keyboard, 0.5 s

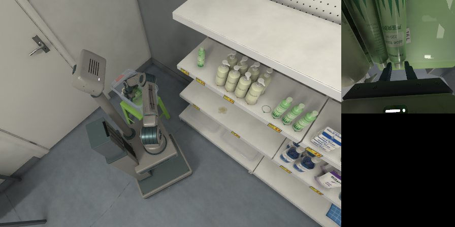R -519 1396 893, -24 95 -18, 76 7 -65, 35. Base. Camera 1890, -8 88 46, 100 9 0

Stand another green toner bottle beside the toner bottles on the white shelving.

> a3 f12 s2
